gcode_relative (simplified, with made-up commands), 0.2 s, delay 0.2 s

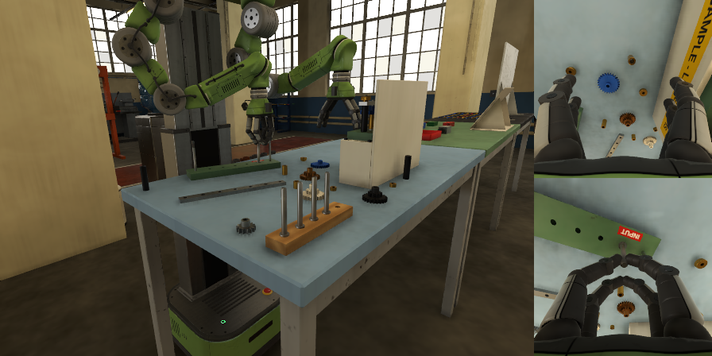R 218 48 962, 1 1 -100, 0 100 1, 2, tips 19 -7 145, 18 11 145, -18 5 145, -18 -5 145. L 406 261 1009, 0 0 -100, 100 0 0, 126, tips 18 74 147, 18 -74 147, -18 -74 147, -18 74 147. Base. Camera 965 -683 1118, -68 68 -27, 72 70 -3

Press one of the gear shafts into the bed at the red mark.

T1 G91 G1 X0.4 Y-0.6 Z-2.1 A0.0 B0.0 C0.0 S0.2
